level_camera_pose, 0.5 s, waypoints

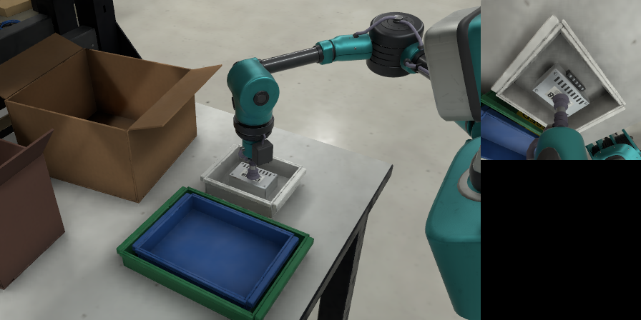R 22 607 759, 0 100 0, 86 0 50, 40. Camera 642, 0 60 80, 100 0 0
R505652440500600500586500550040

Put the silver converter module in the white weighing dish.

R508632438
